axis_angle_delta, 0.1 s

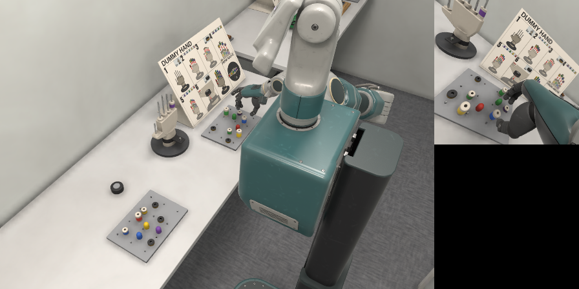R 385 -510 849, 14 -1 -99, 99 -8 14, 42, tips 15 21 124, 21 80 127, 4 77 125, -16 134 108, -36 121 89. Base. Camera -84 523 1809, 35 -60 -71, -86 -50 0

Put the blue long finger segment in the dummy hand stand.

position: -0.1 -0.2 -2.5; rotation: -0.85 0.38 -0.37 0.1; thumb: 0.0 0.0 0.0; middle: 0.0 0.1 0.1; ring: 0.0 0.0 0.0; little: 0.0 0.0 0.0
base: 0.0 0.0 0.0
